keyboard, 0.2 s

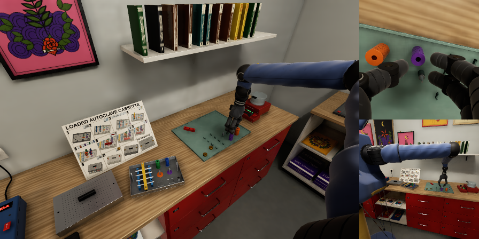R 331 655 800, -3 100 -3, -71 -4 -70, 29, tips 0 -27 177, 15 25 178, -15 25 178. Base. Camera 754, 0 59 81, 100 0 0

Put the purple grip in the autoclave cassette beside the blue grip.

> d1 f3
